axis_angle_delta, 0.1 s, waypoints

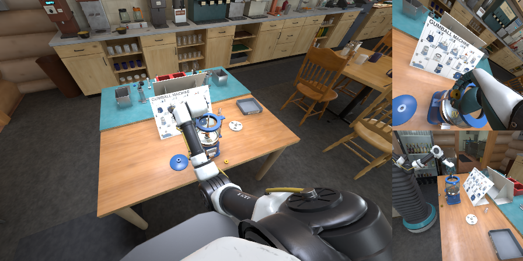R 565 -251 287, 0 0 -100, 93 -36 0, 18, tips 15 30 124, 23 64 125, 5 62 125, -10 40 58, -22 41 53. Base. Head -25 48. Camera 62 -36 839, 61 -28 -74, -42 -91 0

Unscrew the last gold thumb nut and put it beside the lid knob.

position: -0.1 -0.1 0.0; rotation: 0.00 0.00 1.00 55.1; gripper: 0.4; thumb: 0.1 1.9 -0.6; index: -0.1 -1.0 -0.3; middle: 0.1 -0.7 -0.2; ring: 0.0 0.0 -0.1; little: 0.0 0.1 -0.2
base: 0.0 0.0 0.0
head: 0.1 0.1
